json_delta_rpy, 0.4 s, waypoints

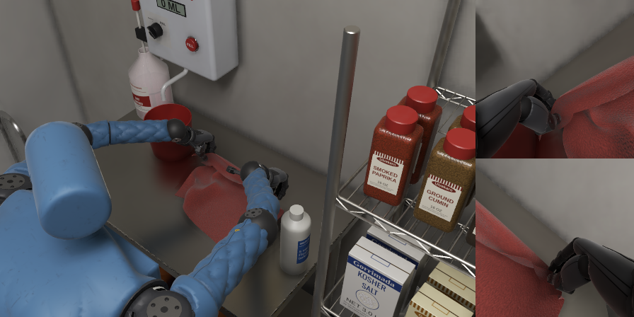R 683 -7 948, 5 0 -100, 100 1 5, 0, tips 17 39 123, 24 55 125, 6 55 125, -13 48 121. L 682 278 947, 3 0 -100, -100 -7 -3, 0, tips 17 -42 121, 25 -59 124, 6 -57 124, -13 -55 122. Camera -200 -662 2116, 55 49 -68, 64 -77 -4

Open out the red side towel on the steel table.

{"right": {"position": {"x": 6.5, "y": -0.9, "z": -10.2}, "rotation": {"roll": -0.1, "pitch": -1.2, "yaw": 0.0}, "thumb": {"thumb_x": 3.0, "thumb_y": 27.3, "thumb_z": -12.7}, "index": {"index_x": -2.0, "index_y": -18.6, "index_z": -8.4}, "middle": {"middle_x": 0.0, "middle_y": -10.0, "middle_z": -5.1}, "ring": {"ring_x": -0.1, "ring_y": 0.2, "ring_z": 0.0}}, "left": {"position": {"x": 7.3, "y": -0.6, "z": -11.0}, "rotation": {"roll": -0.1, "pitch": -0.4, "yaw": -0.5}, "thumb": {"thumb_x": 3.0, "thumb_y": -22.3, "thumb_z": -10.8}, "index": {"index_x": -1.0, "index_y": 16.5, "index_z": -6.8}, "middle": {"middle_x": 0.0, "middle_y": 7.1, "middle_z": -3.4}, "ring": {"ring_x": -0.1, "ring_y": 1.8, "ring_z": -0.6}}}
